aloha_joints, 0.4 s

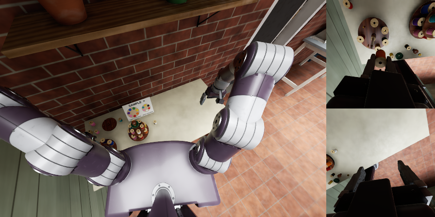R joints 25 15 24 104 0 36 -25, 386 -339 1132, 0 0 -100, 0 -100 0, 94. L joints 55 16 37 119 5 12 -56, 202 384 1032, -4 -8 -100, 7 -99 8, 31. Torso joints 877. Base. Camera 9 -6 1737, 51 -5 -86, -10 -100 0
[0.961, 0.280, 0.654, 2.082, 0.079, 0.217, -0.974, 0.33, 0.436, 0.269, 0.423, 1.817, 0.001, 0.634, -0.437, 1.00, 0.877, 0.000, 0.000, 0.000]

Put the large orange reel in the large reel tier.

[1.186, 0.391, 0.906, 1.814, 0.149, 0.042, -1.285, 0.23, 0.436, 0.290, 0.370, 1.848, 0.000, 0.634, -0.436, 1.00, 0.873, 0.000, 0.000, 0.000]
